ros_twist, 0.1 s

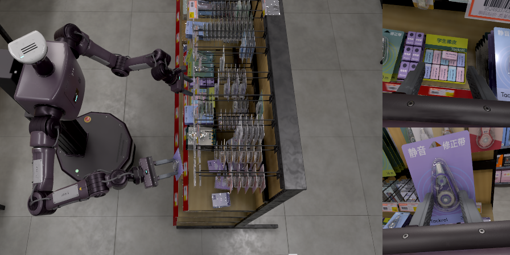R 613 -357 1216, 92 35 -18, 33 -94 -11, 40. L 647 114 988, 67 7 -74, 11 -99 1, 64. Base. Camera 689 -689 2490, -1 37 -93, 100 8 2

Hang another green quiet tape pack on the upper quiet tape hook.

right_twist: {linear: {x: 0.000, y: 0.000, z: 0.000}, angular: {x: 0.00, y: 0.00, z: 0.00}}
right_gripper: {position: 0.033}
left_twist: {linear: {x: -0.014, y: 0.238, z: -0.040}, angular: {x: 0.01, y: 0.06, z: -0.05}}
left_gripper: {position: 0.064}
cmd_vel: {linear: {x: 0.000, y: 0.000}, angular: {z: 0.00}}
